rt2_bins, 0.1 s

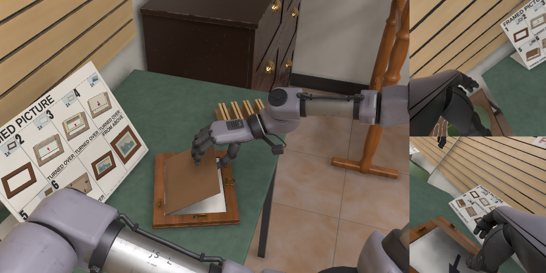R 512 -157 942, 46 20 -86, 75 42 51, 42, tips 15 17 124, 23 74 125, 5 75 125, -13 74 121, -34 75 109. L 593 425 1119, 0 0 -100, -100 0 0, 96, tips 15 12 123, 26 -105 124, 5 -106 125, -16 -106 122, -40 -102 103. Camera 247 604 1667, 26 -74 -62, -94 -33 -1

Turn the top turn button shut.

0 127 127 124 127 130 127 142 128 128 128 128 128 128 128 128 128 128 128 128 128 128 128 128 128 128 128 128 128 0 128 128 128 128 128 128 128 128 128 128 128 128 128 128 128
